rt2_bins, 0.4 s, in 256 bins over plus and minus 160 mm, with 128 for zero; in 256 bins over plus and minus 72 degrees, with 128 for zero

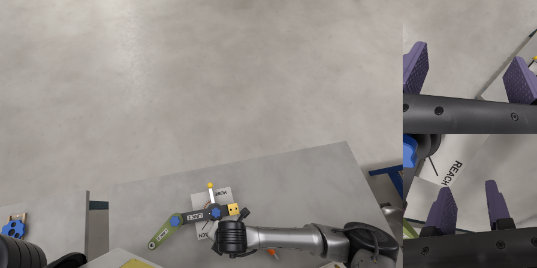R 138 -75 170, -18 4 -98, -25 -97 0, 38. L 282 450 787, 76 -19 -62, -40 -89 -21, 94. Base. Head 20 69. Camera 213 19 898, 34 12 -93, 34 -94 0

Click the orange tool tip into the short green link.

0 129 55 104 131 141 186 153 128 128 128 128 128 128 0 128 128 128 128 128
